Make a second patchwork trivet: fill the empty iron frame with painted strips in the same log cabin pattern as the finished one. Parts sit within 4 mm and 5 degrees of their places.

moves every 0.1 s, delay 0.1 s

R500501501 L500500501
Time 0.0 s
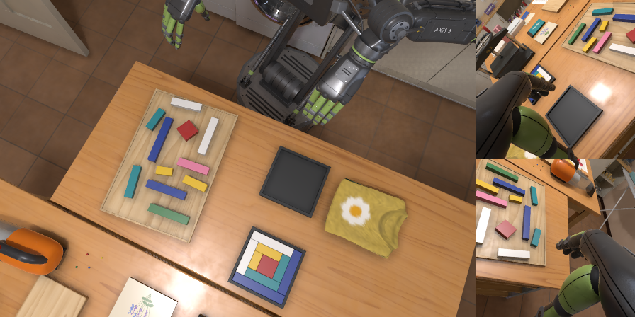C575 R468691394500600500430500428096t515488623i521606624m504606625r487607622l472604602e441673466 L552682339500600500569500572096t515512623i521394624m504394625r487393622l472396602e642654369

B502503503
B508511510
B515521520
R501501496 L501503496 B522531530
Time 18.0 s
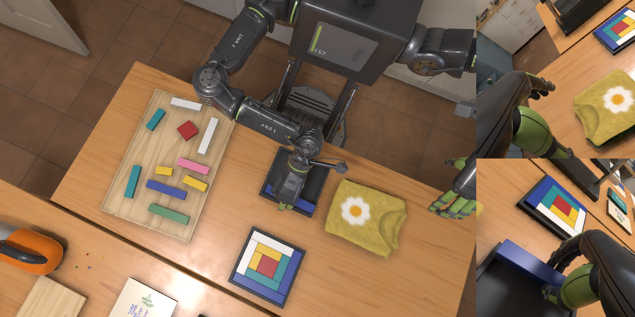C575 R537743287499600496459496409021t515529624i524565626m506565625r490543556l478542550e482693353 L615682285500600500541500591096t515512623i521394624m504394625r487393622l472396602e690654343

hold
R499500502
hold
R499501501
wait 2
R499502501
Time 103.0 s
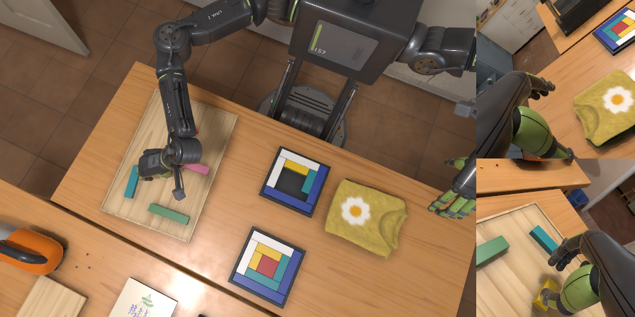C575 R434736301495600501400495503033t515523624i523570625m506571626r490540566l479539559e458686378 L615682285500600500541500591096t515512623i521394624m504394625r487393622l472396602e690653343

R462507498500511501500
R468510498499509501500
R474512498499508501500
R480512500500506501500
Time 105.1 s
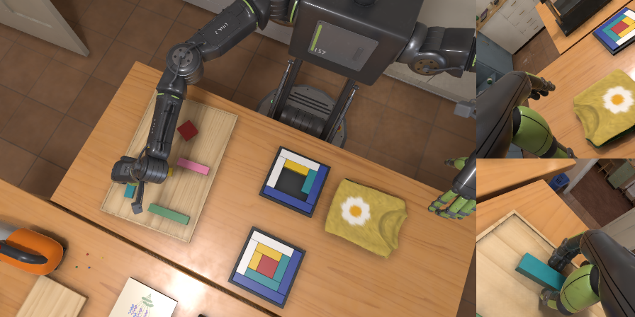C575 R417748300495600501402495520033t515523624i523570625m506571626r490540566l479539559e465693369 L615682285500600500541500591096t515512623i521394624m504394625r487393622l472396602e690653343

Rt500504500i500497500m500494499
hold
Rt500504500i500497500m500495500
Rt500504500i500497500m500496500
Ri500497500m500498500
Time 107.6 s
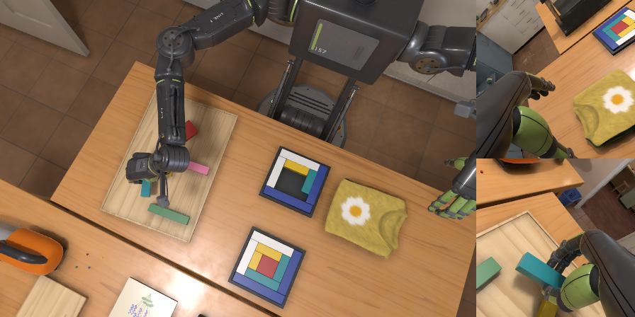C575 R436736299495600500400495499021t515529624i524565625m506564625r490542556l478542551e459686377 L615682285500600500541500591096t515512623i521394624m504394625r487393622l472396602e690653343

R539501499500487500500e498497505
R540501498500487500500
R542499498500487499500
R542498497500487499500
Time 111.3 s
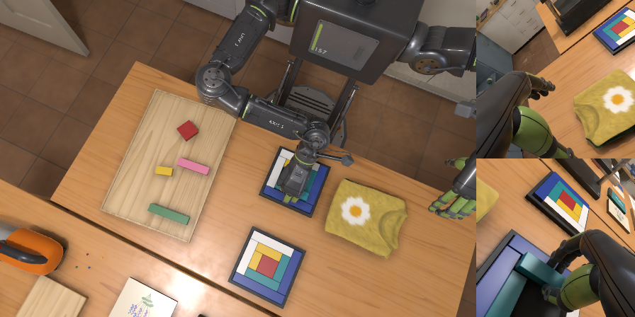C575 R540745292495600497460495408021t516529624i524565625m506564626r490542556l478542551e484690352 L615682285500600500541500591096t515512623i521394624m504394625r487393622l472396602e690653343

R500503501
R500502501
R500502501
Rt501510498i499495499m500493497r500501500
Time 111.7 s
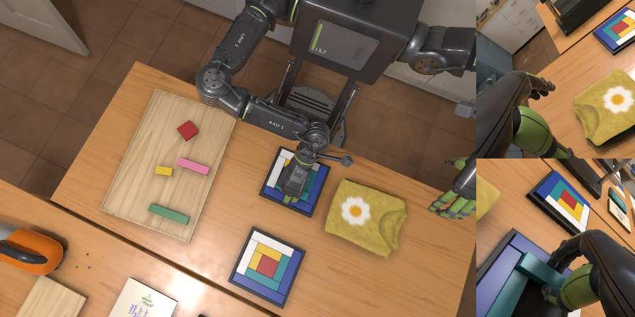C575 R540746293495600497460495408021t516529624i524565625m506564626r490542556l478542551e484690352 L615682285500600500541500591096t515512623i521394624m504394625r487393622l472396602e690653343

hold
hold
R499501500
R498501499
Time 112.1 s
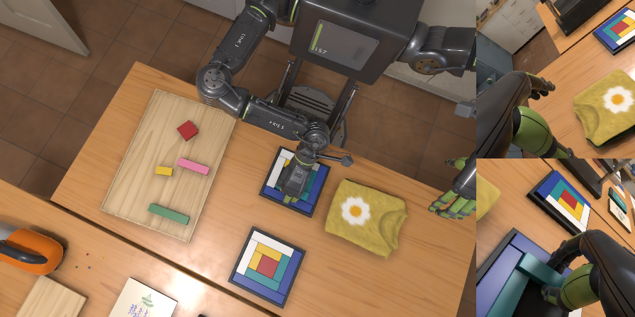C575 R540746292495600497460495408021t516528625i523564625m507564625r490543556l478542551e484690352 L615682285500600500541500591096t515512623i521394624m504394625r487393622l472396602e690653343

hold
hold
hold
Rt500506499i500498500m500497499
Rt500501500i500499500m500499500
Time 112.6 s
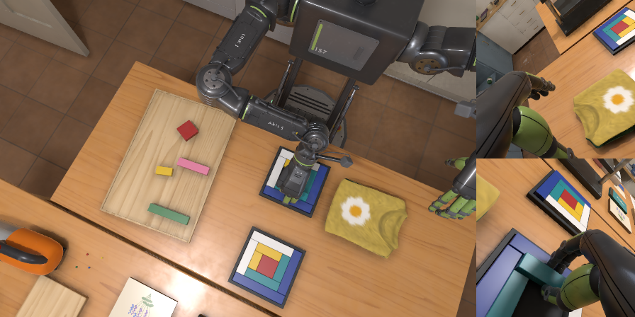C575 R540746292495600497460495408021t516528625i524564625m507564625r490543556l478542551e484690352 L615682285500600500541500591096t515512623i521394624m504394625r487393622l472396602e690653343

Rt500498500i500502500m500502500
Rt500496500i500505500m500504500
Rt500495500i500506500m500506500r500499502l500499501
Rt500497500i500504500m500505500r500500504l501498505
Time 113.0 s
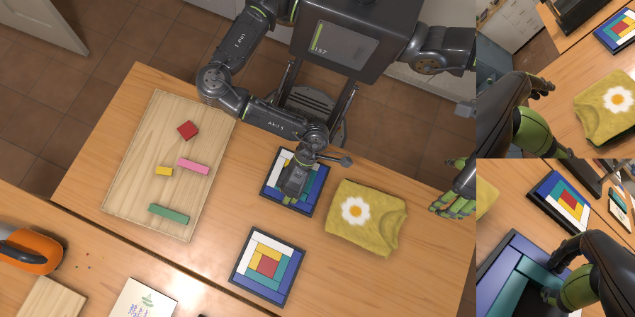C575 R540746292495600497460495408030t516523625i524569625m507568625r490543557l478542551e484690352 L615682285500600500541500591096t515512623i521394624m504394625r487393622l472396602e690653343

Rr500498506l500499503
Rr500499503l501498505
Rr500500502l500499504
Rr500500502
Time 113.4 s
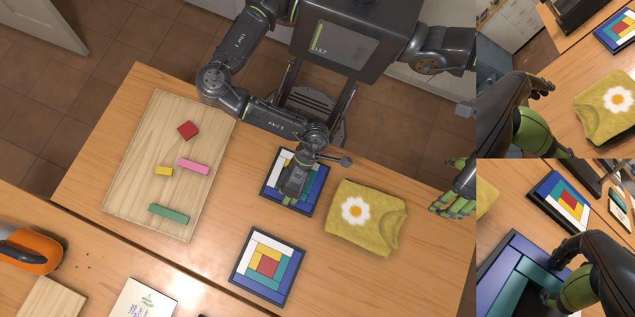C575 R540746292495600497460495408033t515522625i524570625m507571625r490541562l479539557e484690352 L615682285500600500541500591096t515512623i521394624m504394625r487393622l472396602e690653343

Rl500500502
Rr500500502
Rr500500502l501500501
R500500501t500501499
R499498501r500499501
R499495501r500499501
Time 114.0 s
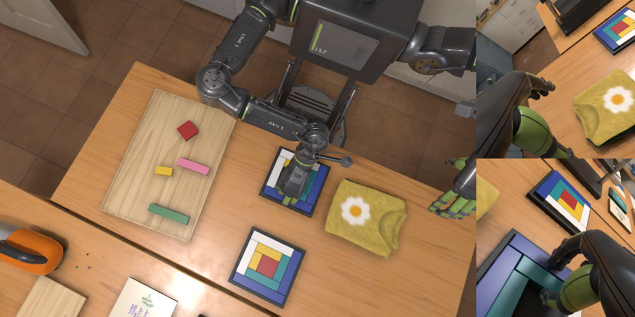C575 R540746292495600497460495408032t516523624i524570625m507571625r490541565l479539559e484690352 L615682285500600500541500591096t515512623i521394624m504394625r487393622l472396602e690653343

R499492501t499500500e499492500
R498491502
R495491502
R490490502500499500500
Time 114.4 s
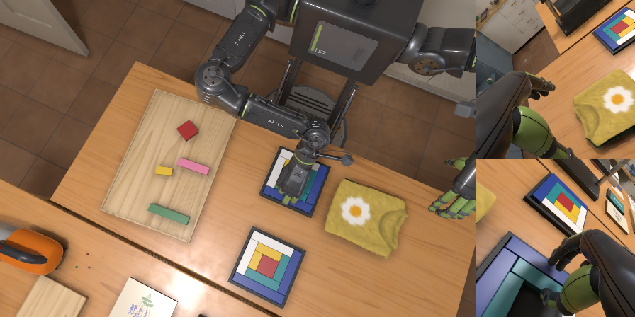C575 R539742292495600497460495408033t515523624i524570625m507571625r490540566l479539559e483687352 L615682285500600500541500591096t515512623i521394624m504394625r487393622l472396602e690653343

R482489503500498500500
R475488504500498499500
R469489506500498499500
R464494507500497500500e472494525
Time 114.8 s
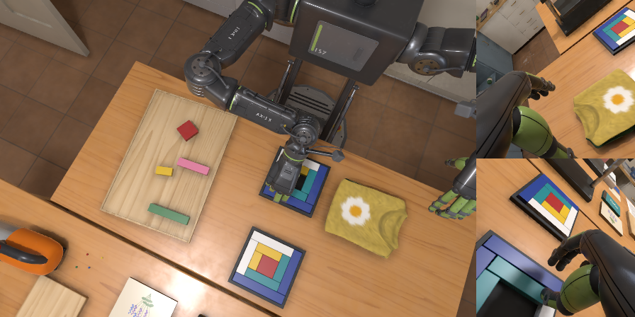C575 R529737294495600497463495407032t515523624i524570625m507571625r490540566l479539559e474685359 L615682285500600500541500591096t515512623i521394624m504394625r487393622l472396602e690653343

R461498508499497500500
R460500508499497499500
R459500507500497499500
R459500507500497500500
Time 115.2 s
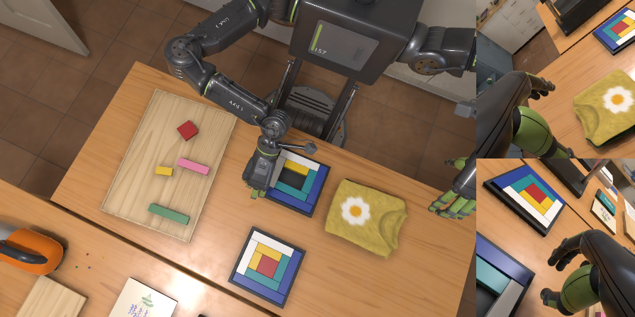C575 R509736297496600496468495405032t515523624i524570625m507571625r490540566l479539559e462685372 L615682285500600500541500591096t515512623i521394624m504394625r487393622l472396602e690653343

R459500508500497500500e480497532
R460500509500497500500
R460499509500497499500
R459499509500497499500
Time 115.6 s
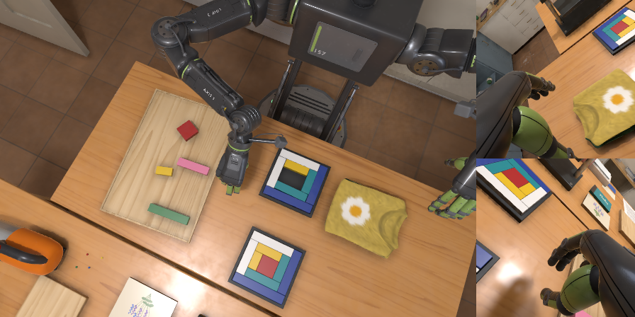C575 R494736299497600496472495404032t515523624i524570625m507571625r490540566l479539559e454685385 L615682285500600500541500591096t515512623i521394624m504394625r487393622l472396602e690654343

R458501509500497500500
R459502508500497500500e490500528
R459503507500497499500
R459502507499497500500
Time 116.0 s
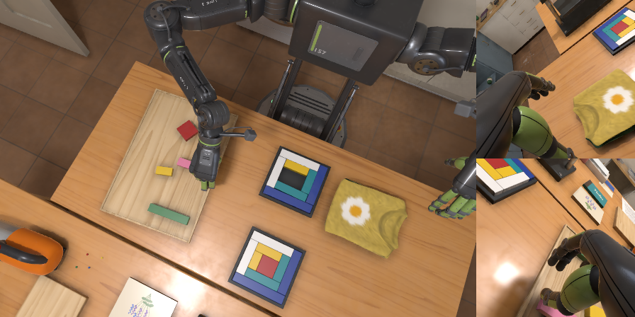C575 R476736302498600496477495403032t515523624i524570625m507571625r490540566l479539559e449685398 L615682285500600500541500591096t515512623i521394624m504394625r487393622l472396602e690653343

R459502508499497500500
R459501509500496500500
R460503509500497500500
R462505508500497500500
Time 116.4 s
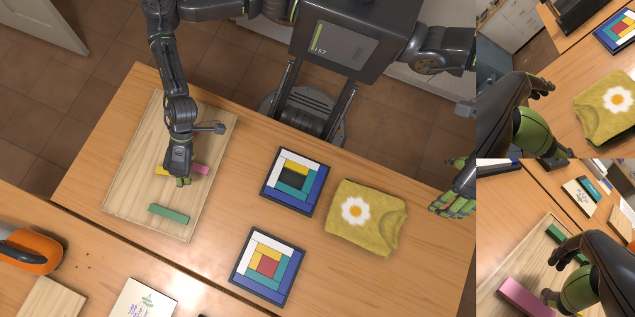C575 R458737306498600495482495402032t515523624i524570625m507571625r490540566l479539559e447687407 L615682285500600500541500591096t515512623i521394624m504394625r487393622l472396602e690653343

R465508507500497499500e498501510
R469511507500497499500
R474512505499498500500
R481512504
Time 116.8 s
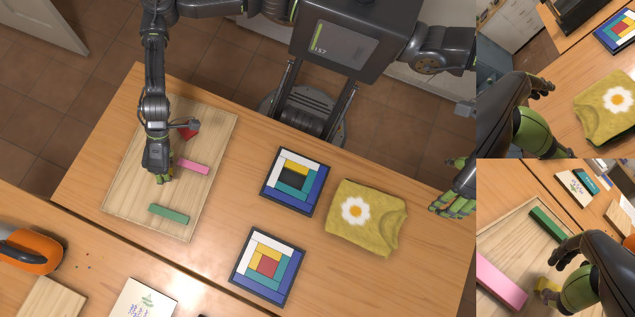C575 R444741308500600495486495401032t515523624i524570625m507571625r490540566l479539559e447688410 L615682285500600500541500591096t515512623i521394624m504394625r487393622l472396602e690653343

R488509503
R493505502500499500500
R497502501
hold
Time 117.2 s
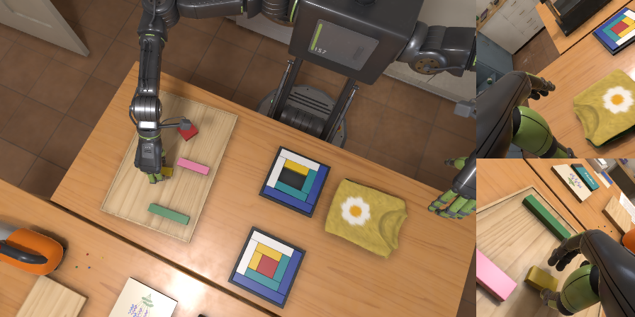C575 R440743309500600495487495401032t515523624i524570625m507571625r490540566l479539559e447689411 L615682285500600500541500591096t515512623i521394624m504394625r487393622l472396602e690653343

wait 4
R501500500
hold
hold
hold
R502503500e500505500
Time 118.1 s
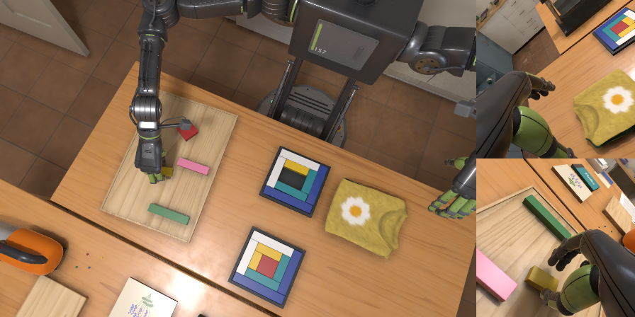C575 R441743309499600495487495401032t515523624i524570625m507571625r490540566l479539559e447689411 L615682285500600500541500591096t515512623i521394624m504394625r487393622l472396602e690653343

R503505500
R502508500500501500500
R501508499
R500510500
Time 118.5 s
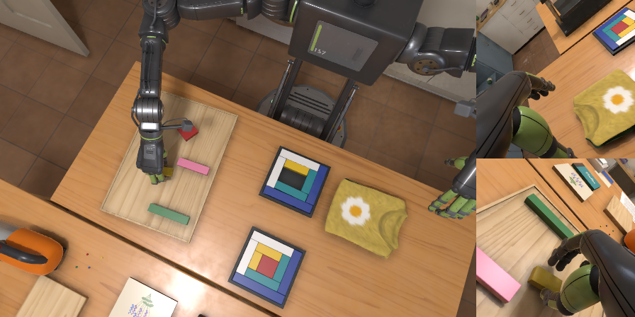C575 R441747308499600495486495401032t515523624i524570625m507571625r490540566l479539559e447691410 L615682285500600500541500591096t515512623i521394624m504394625r487393622l472396602e690653343

R500508500
R500505500
R500503500
R500502501
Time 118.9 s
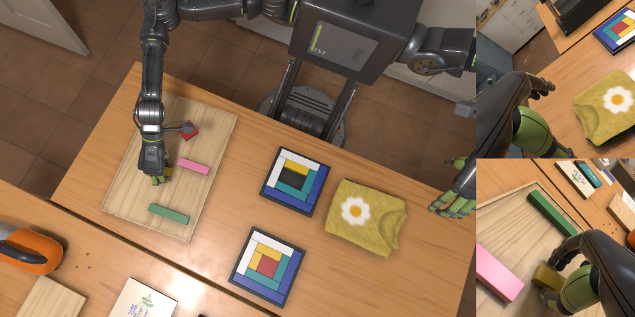C575 R441748308499600495486495401032t515523624i524570625m507571625r490540566l479539559e447692410 L615682285500600500541500591096t515512623i521394624m504394625r487393622l472396602e690653343

hold
hold
Rt500504500i500496500m500495500
hold
Rt500504500i500496500m500495500
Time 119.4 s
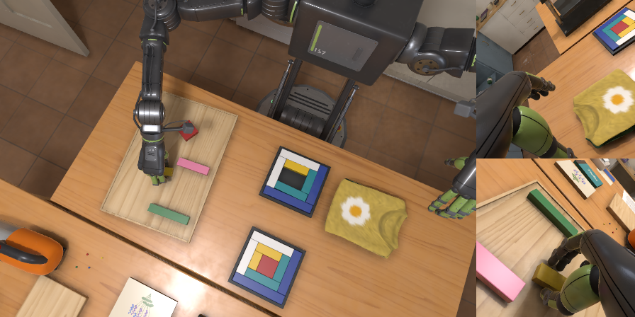C575 R441748308499600495486495401026t515526624i524567625m507567625r490540566l479539559e447692410 L615682285500600500541500591096t515512623i521394624m504394625r487393622l472396602e690653343

Rt500504500i500496500m500495500
Ri500496500m500495500
Rt500499500i500495500m499500500
Rt500504499i500499500m499498499
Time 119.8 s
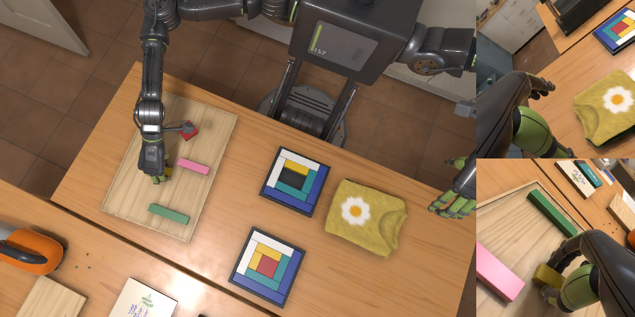C575 R441748308499600495486495401023t515526625i524564626m507564626r490540566l479539559e447692410 L615682285500600500541500591096t515512623i521394624m504394625r487393622l472396602e690653343

Rt501509498i499498499m500497498r500500498l500500498
Rt501514497i499497499m500495498r500500497
Rt501512497i499496498l500500497
Ri500494498m500493498r500500497
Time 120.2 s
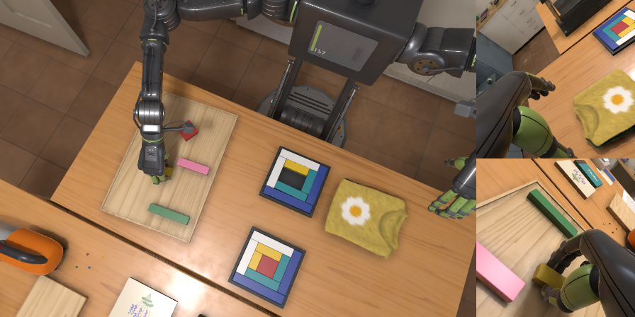C575 R441748308499600495486495401021t515528624i523565626m506564625r490540564l479539558e447692410 L615682285500600500541500591096t515512623i521394624m504394625r487393622l472396602e690653343

Rr500500497l501501498
Rr500500497l501501498
hold
R500498500t501512497i499495499m499494498r500500497l500500498
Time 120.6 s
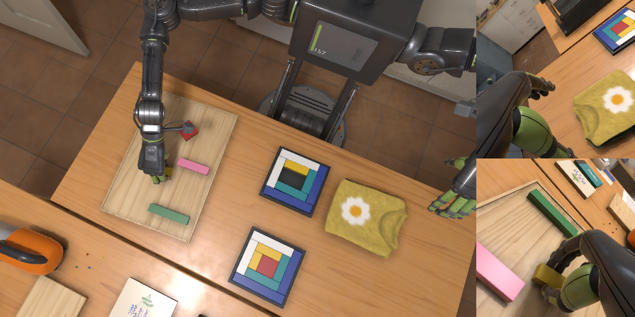C575 R441748308499600495486495401021t515528624i524564625m507564625r490540560l479540555e447692410 L615682285500600500541500591096t515512623i521394624m504394625r487393622l472396602e690653343

R500495501
R500491501r500501497l500500498
R501487501
R504485500500498500500
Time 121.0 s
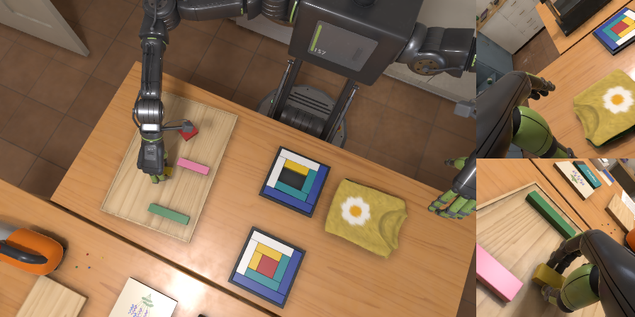C575 R441746309499600495486495401021t515528624i524564625m506564625r491541557l479540552e447691411 L615682285500600500541500591096t515512623i521394624m504394625r487393622l472396602e690653343

R508484500500497500500r499501499l500501499
R515485501500494500500
R522486501500491500500
R529490500500488500500
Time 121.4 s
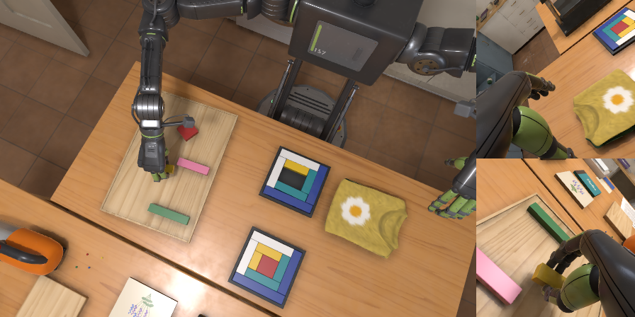C575 R446739309500600495493495400021t515528624i524564625m506564625r490542556l479541551e447689411 L615682285500600500541500591096t515512623i521394624m504394625r487393622l472396602e690653343

R535494498500486500500
R539498498501485500500
R541500498501484500500e500498491
R543500498500484500500
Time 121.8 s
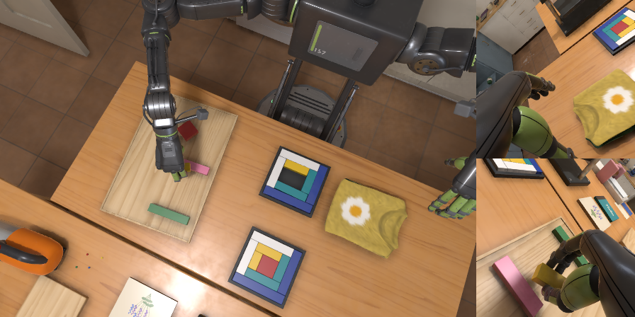C575 R462736308500600495514495401021t515528624i524564625m506564625r490542556l478541551e447689408 L615682285500600500541500591096t515512623i521394624m504394625r487393622l472396602e690653343

R544500498500484499500
R544500499500484499500
R542500499500483500500
R541500499500483500500e503499484
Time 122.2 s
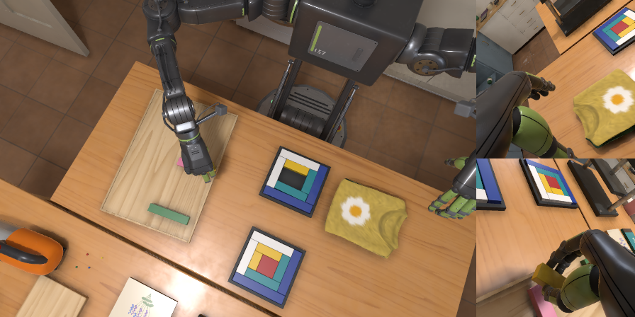C575 R483736308502600496541495409021t515528624i524564625m506564625r490542556l478541551e448689403 L615682285500600500541500591096t515512623i521394624m504394625r487393622l472396602e690654343

R541499498500484499500
R541499498500484499500
R542501499500484500500
R543501499500484500500
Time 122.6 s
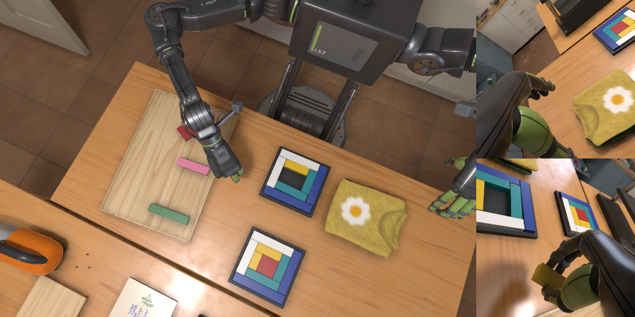C575 R499735307503600496560495420021t515528624i524564625m506564625r490542556l478541551e450690394 L615682285500600500541500591096t515512623i521394624m504394625r487393622l472396602e690653343

R543501499500484499500e509500475
R541504498500484499500
R539506498500484500500
R539507499500484500500
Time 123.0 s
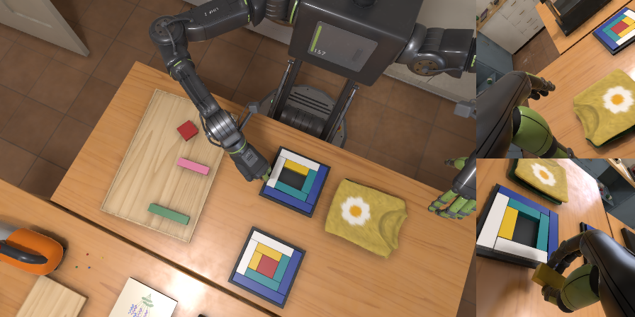C575 R520737306504600497579495439021t515528624i524564625m506564625r490542556l478541551e455691383 L615682285500600500541500591096t515512623i521394624m504394625r487393622l472396602e690654343

R538507499499485500500
R532509499499488499500
R525511500500490499500e511504484
R516510500500493500500
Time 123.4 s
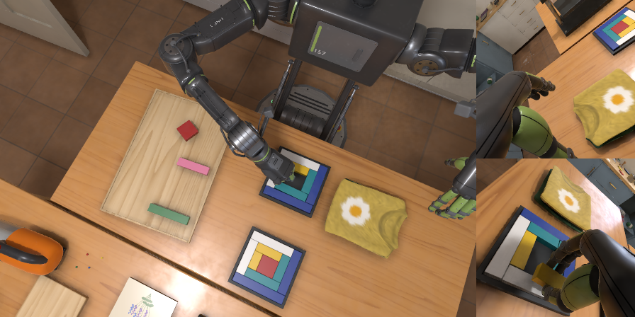C575 R533740306505600498589495454021t515528624i524564625m506564625r490542556l478541551e461694373 L615682285500600500541500591096t515512623i521394624m504394625r487393622l472396602e690653343

R508509500500496500500
R503508500
R500504500
R499502500
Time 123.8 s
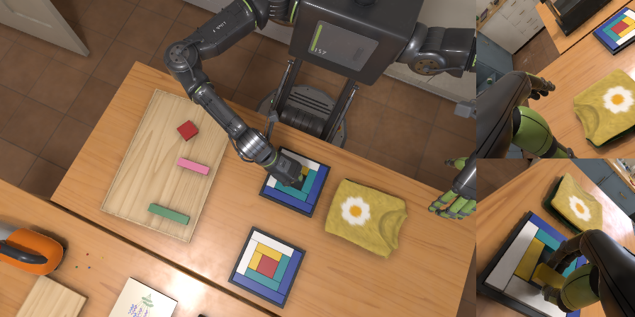C575 R536743306505600498591495459021t515528624i524564625m506564625r490542556l478541551e463695371 L615682285500600500541500591096t515512623i521394624m504394625r487393622l472396602e690653343

hold
hold
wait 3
R499500502
hold
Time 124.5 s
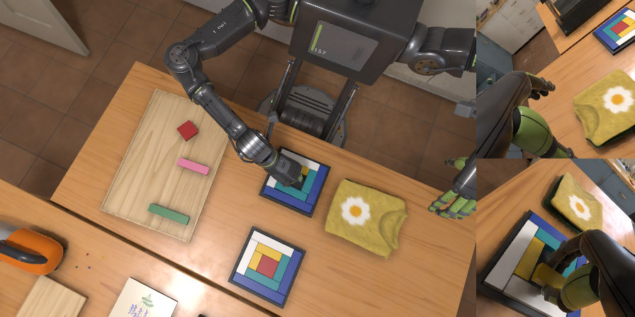C575 R536744306505600498591495459021t515528624i524564625m506564625r490542556l478541551e463695372 L615682285500600500541500591096t515512623i521394624m504394625r487393622l472396602e690653343

hold
hold
R500501500502499499500
R500502499504499498500
R501503499506500497500
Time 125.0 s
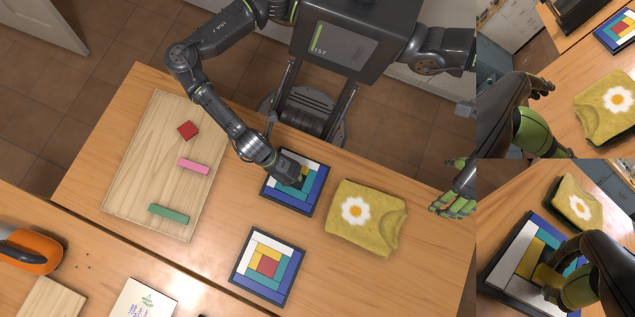C575 R536744306506600500591495460021t515528624i524564625m506564625r490542556l478541551e463696371 L615682285500600500541500591096t515512623i521394624m504394625r487393622l472396602e690653343

R500504500506500497500
R500505500505500498500
R500504500504500499500
R500502500
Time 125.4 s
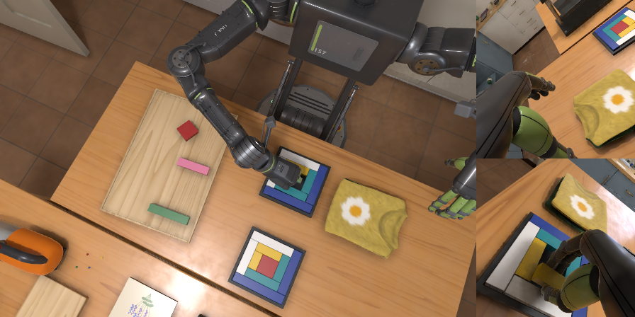C575 R536745306509599509591495459021t515528624i524564625m506564625r490542556l478541551e465698369 L615682285500600500541500591096t515512623i521394624m504394625r487393622l472396602e690653343

R499501499
R499501499
R499501498
R498501498
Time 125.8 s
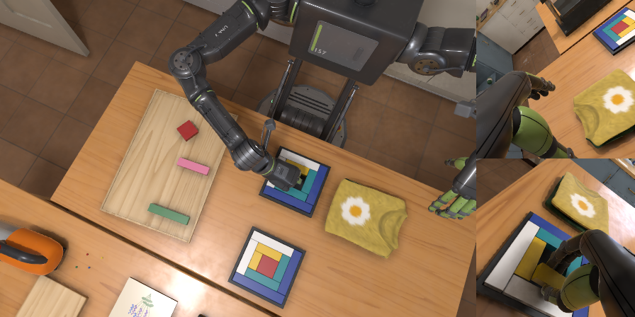C575 R536745305509599510591495459021t515528624i524564625m506564625r490542556l478541551e465698369 L615682285500600500541500591096t515512623i521394624m504394625r487393622l472396602e690653343

hold
R499500500
hold
hold
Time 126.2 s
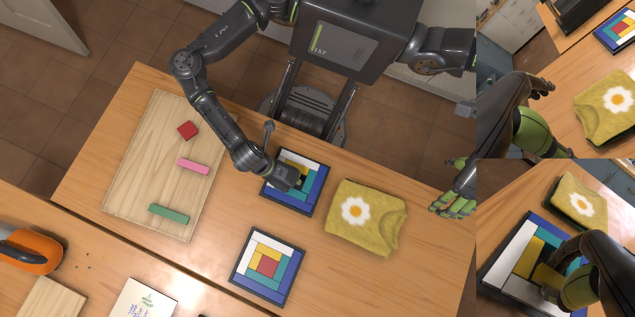C575 R536745304509599510591495459021t515528624i524564625m506564626r490542556l478541551e466698368 L615682285500600500541500591096t515512623i521394624m504394625r487393622l472396602e690653343

hold
R500501501499499500500
R501501502498499500500
R501501504496500502500
R500501505494500503500
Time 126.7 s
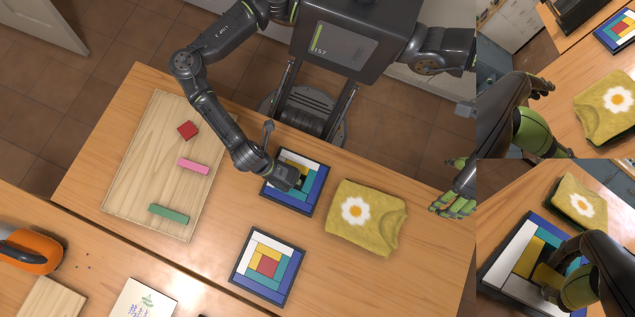C575 R536746305508599507592495460021t515528624i524564625m506564625r490542556l478541551e465698369 L615682285500600500541500591096t515512623i521394624m504394625r487393622l472396602e690653343

R500501504493500503500
R500501503494500502500
R500501502496500502500
R499501502
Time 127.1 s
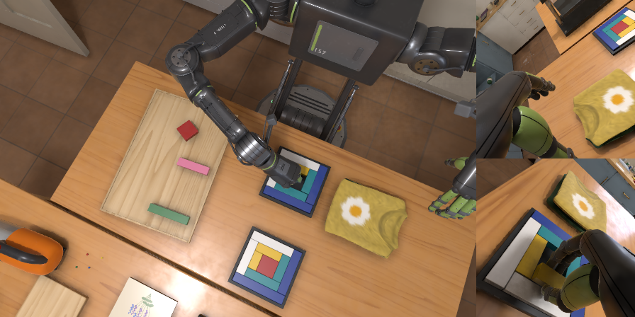C575 R536746306505600499592495461021t515528624i524564625m506564625r490542556l478541551e463697371 L615682285500600500541500591096t515512623i521394624m504394625r487393622l472396602e690653343

hold
hold
hold
R499501500
hold
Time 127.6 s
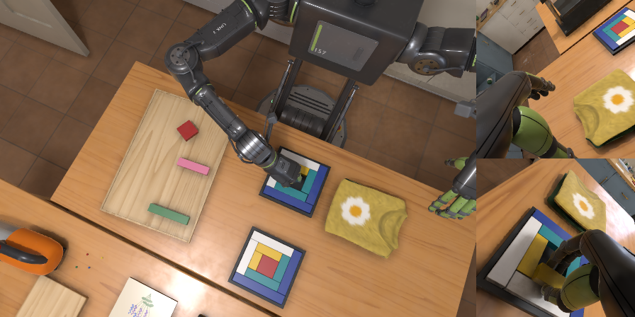C575 R536746306504600498592495461021t515528624i524564625m506564625r490542556l478541551e463697372 L615682285500600500541500591096t515512623i521394624m504394625r487393622l472396602e690653343

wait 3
Rt500506499i499497499m500497499r500501500
Rt501500500i500499500m500499500r500500499
Rt500498500i500502500m500502500r500499500
Rt500496500i500504500m500504500r500499500
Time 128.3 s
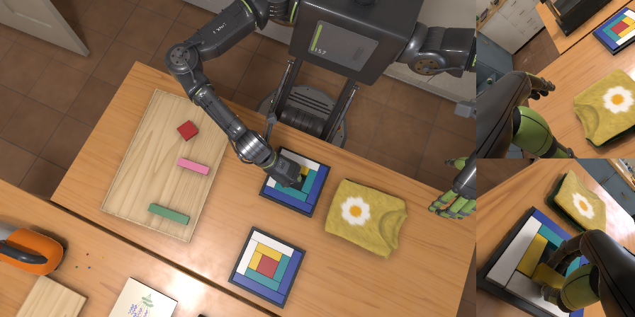C575 R536746306504600498592495461023t515527624i524565626m506564626r490542556l478541551e463697371 L615682285500600500541500591096t515512623i521394624m504394625r487393622l472396602e690653343

Rt500495500i500505500m500505500
Rt500496500r500501500
Rt500496500
hold
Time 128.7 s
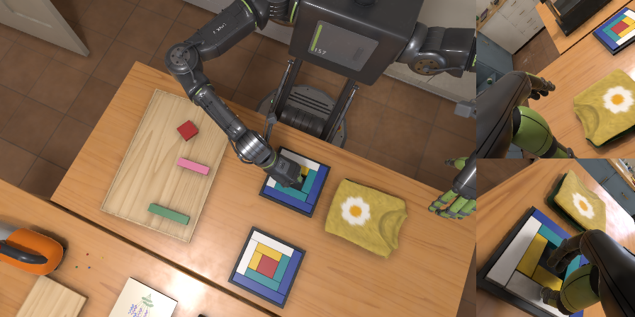C575 R536746306504600498592495461031t515523624i524570626m506570626r490542556l478541551e463697371 L615682285500600500541500591096t515512623i521394624m504394625r487393622l472396602e690653343

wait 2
R499499501
R499497501
R500493500t500500501m500501500r500499502l500499501
R500491500i500501500r500499504l500499503
